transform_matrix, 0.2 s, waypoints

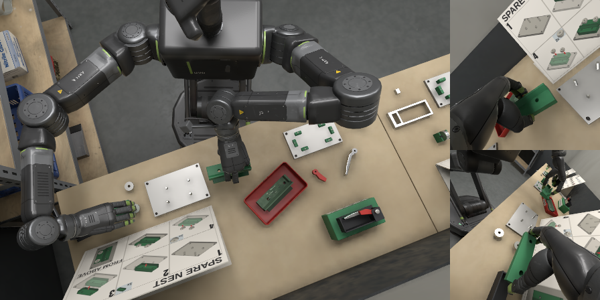R 552 -293 84, 0 0 -100, -35 94 0, 96, tips 16 -14 122, 22 113 120, 5 112 123, -12 107 122, -29 105 102. L 416 54 117, 10 3 -100, -96 -25 -10, 33, tips 15 -22 124, 24 -71 125, 6 -71 125, -10 -42 56, -22 -42 51. Base. Camera 574 45 1009, -23 0 -97, -1 100 0
right matrix: -0.936 -0.352 -0.004 0.552 -0.352 0.936 0.001 -0.293 0.003 0.002 -1.000 0.084; gripper: 0.096; thumb: 0.016 -0.014 0.122; index: 0.022 0.113 0.120; middle: 0.005 0.112 0.123; ring: -0.012 0.107 0.122; little: -0.029 0.105 0.102
left matrix: 0.256 -0.962 0.095 0.416 -0.967 -0.254 0.028 0.054 -0.003 -0.099 -0.995 0.117; gripper: 0.033; thumb: 0.015 -0.022 0.124; index: 0.024 -0.071 0.125; middle: 0.006 -0.071 0.125; ring: -0.010 -0.042 0.056; little: -0.022 -0.042 0.051
base: 0.000 0.000 0.000

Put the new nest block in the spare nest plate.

right matrix: -0.936 -0.352 -0.004 0.552 -0.352 0.936 0.000 -0.293 0.003 0.002 -1.000 0.084; thumb: 0.014 0.012 0.125; index: 0.020 0.082 0.127; middle: 0.005 0.096 0.125
left matrix: 0.281 -0.954 0.102 0.429 -0.960 -0.279 0.032 0.003 -0.002 -0.107 -0.994 0.114; gripper: 0.018; thumb: 0.019 -0.062 0.108; index: 0.021 -0.049 0.118; middle: 0.005 -0.050 0.117; ring: -0.010 -0.041 0.056; little: -0.021 -0.041 0.052
